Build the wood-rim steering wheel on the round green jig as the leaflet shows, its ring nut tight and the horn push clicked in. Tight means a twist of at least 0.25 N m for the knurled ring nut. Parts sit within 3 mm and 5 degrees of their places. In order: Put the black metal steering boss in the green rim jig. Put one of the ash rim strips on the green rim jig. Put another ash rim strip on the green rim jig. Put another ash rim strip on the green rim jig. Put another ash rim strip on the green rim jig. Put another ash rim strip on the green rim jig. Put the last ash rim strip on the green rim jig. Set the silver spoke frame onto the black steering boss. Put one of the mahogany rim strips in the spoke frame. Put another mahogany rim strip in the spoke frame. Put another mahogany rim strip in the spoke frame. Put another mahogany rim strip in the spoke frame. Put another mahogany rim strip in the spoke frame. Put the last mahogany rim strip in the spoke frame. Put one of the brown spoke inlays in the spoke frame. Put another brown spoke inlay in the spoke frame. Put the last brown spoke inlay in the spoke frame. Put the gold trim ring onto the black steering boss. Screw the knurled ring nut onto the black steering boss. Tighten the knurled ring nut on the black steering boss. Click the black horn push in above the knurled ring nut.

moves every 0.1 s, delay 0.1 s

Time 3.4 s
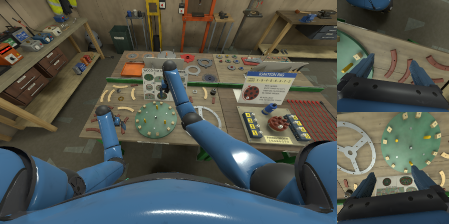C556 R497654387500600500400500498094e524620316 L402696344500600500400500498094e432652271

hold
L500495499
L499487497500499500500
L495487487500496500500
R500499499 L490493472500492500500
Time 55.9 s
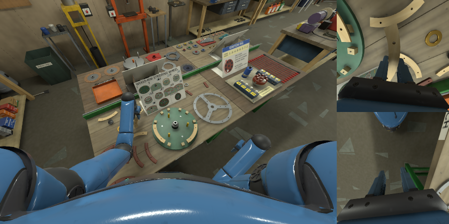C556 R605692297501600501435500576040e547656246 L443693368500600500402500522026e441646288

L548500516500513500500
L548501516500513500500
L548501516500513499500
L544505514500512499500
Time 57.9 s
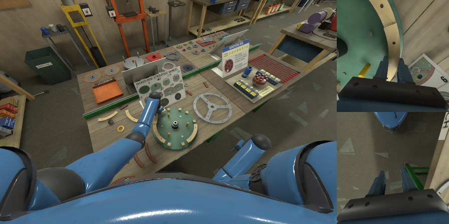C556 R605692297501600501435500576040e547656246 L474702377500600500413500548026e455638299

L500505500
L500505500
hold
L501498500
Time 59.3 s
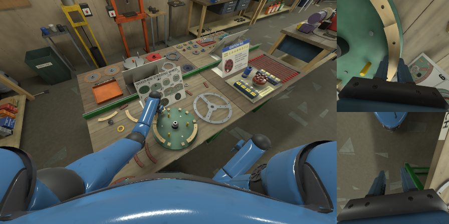C556 R605692297501600501435500576040e547656246 L474699377501600500413500548026e455638299

L496498502
hold
hold
hold
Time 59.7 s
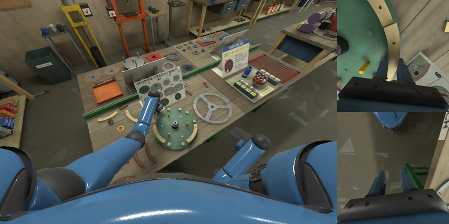C556 R605692297501600501435500576040e547656246 L473698377501600500412500548026e454638299

L499506500
L498512499500501500500
L500510499
L503505499
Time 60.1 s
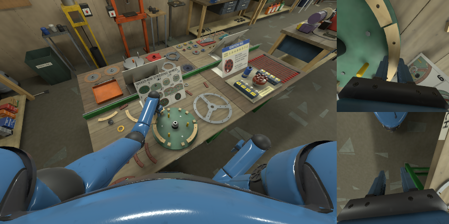C556 R605692297501600501435500576040e547656246 L473702377501600500413500549026e454638300

L504502498
L503501497
L501502498
L500504500
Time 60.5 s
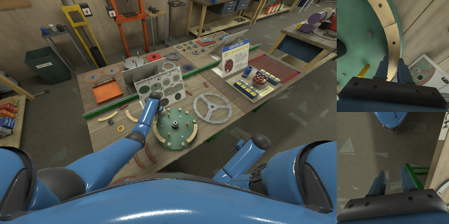C556 R605692297501600501435500576040e547656247 L474704376500600500413500549026e455638299

L500505501
L500505500
L499502500
R500500500 L499500500
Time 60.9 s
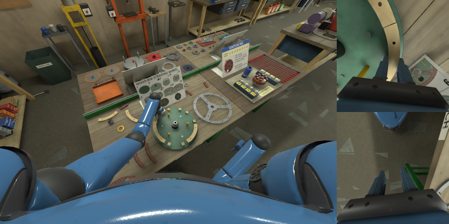C556 R605692297501600501435500576040e547656247 L474704377500600500413500549026e455638300

hold
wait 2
L500500500500500500514
hold
hold
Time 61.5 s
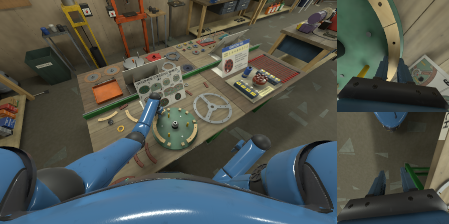C556 R605692297501600501435500576040e547656247 L474704377501600500413501549026e455638300

hold
hold
hold
L500498499
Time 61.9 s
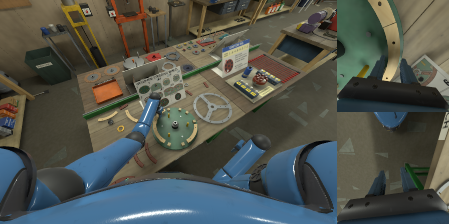C556 R605692297501600501435500576040e547656246 L474704377501600500413501549040e455638299

L500490499
L499482498500501500500
L493475493500505500500
L484474486500510500500
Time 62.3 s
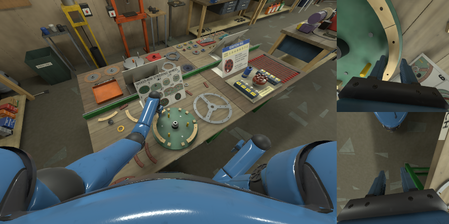C556 R605692297501600501435500576040e547656246 L473697375501600500415501552040e454640297

L472481477500513500500
L464489469500514500500
L463496466500514500500
L464500466499515501500
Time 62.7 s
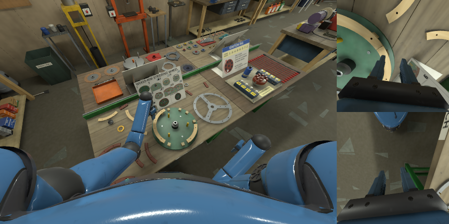C556 R605692297501600501435500576040e547656246 L459691363501600501427500568040e447647285

L463500466499515501500
L462499466500514500500
L462503466500514500500
L465509468499515501500
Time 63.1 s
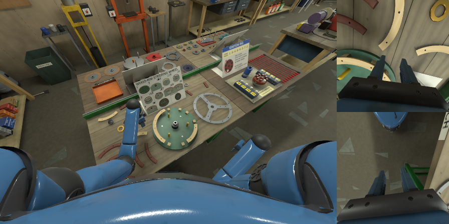C556 R605692297501600501435500576040e547656246 L440692346501600500447500585040e442653270

L472518474499514501500
L481525481500511500500
L490525489500507500500
L497520496500504501500
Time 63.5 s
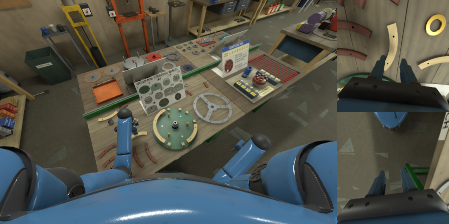C556 R605692297501600501435500576040e547656247 L433702339501600500460500592040e441655261

L499511500500502501500
L500503500
hold
hold
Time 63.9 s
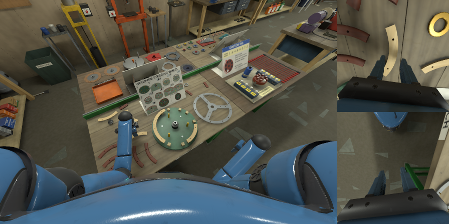C556 R605692297501600501435500576040e547656246 L433704339500600500461500592040e441655260

L500510500
L501520500
L500522500
L499519500
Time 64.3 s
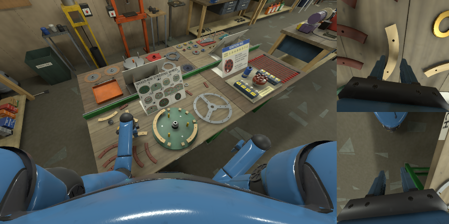C556 R605692297501600501435500576040e547656246 L433711339500600500461500592040e441655260

L499514500
L500508501
hold
L500500500
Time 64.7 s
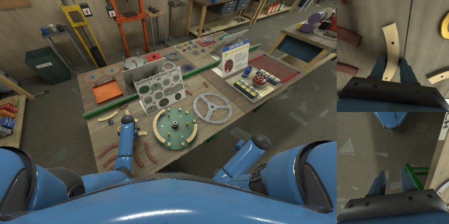C556 R605692297501600501435500576040e547656246 L433715339500600500461500592040e441655260

L500500500500500500460
hold
hold
hold
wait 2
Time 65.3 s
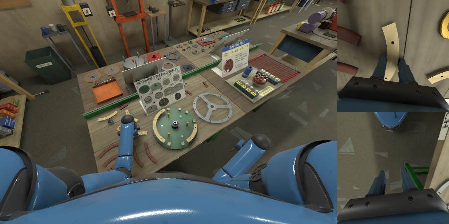C556 R605692297501600501435500576040e547656246 L433715339500600500461500592027e441655260

L500498500
L500491500
L500483499
L500474499
